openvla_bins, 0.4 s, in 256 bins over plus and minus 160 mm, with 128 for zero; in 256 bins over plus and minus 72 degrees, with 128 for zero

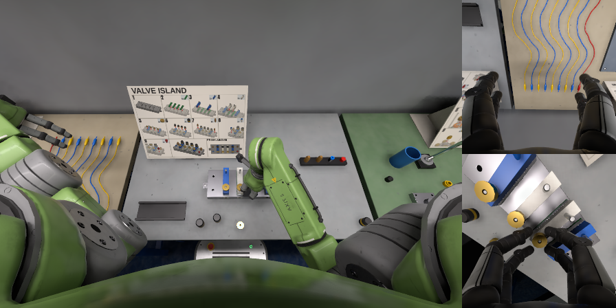R 85 117 678, 0 47 88, 67 -65 35, 17, tips 18 -17 147, 18 17 146, -18 16 146, -18 -17 147. L -574 -43 572, 0 47 88, -100 0 0, 126, tips 18 74 147, 18 -74 147, -18 -74 147, -18 74 147. Base. Head 0 62. Camera 738, 0 -47 -88

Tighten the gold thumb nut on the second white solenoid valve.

128 128 128 128 128 127 29 128 131 128 128 126 128 128 126 128 128 130 128 128 128 128 128 128 128 255 128 128 128 128 128 128 128 128 128 128 128 128 128 128 128 128 128
